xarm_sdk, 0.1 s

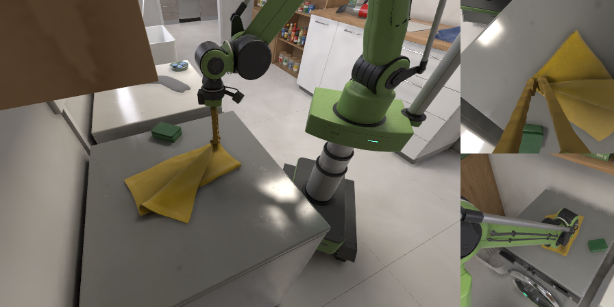R 446 -476 43, 1 0 -100, 94 33 1, 2. Camera 943 -226 496, -67 -27 -69, -36 93 -1
arm.set_servo_cartesian([446.0, -475.7, 43.0, 179.3, 0.5, 109.4])
arm.set_gripper_position(22)

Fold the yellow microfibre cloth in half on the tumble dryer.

arm.set_servo_cartesian([444.9, -476.1, 29.2, 179.4, 0.5, 108.9])
arm.set_gripper_position(209)
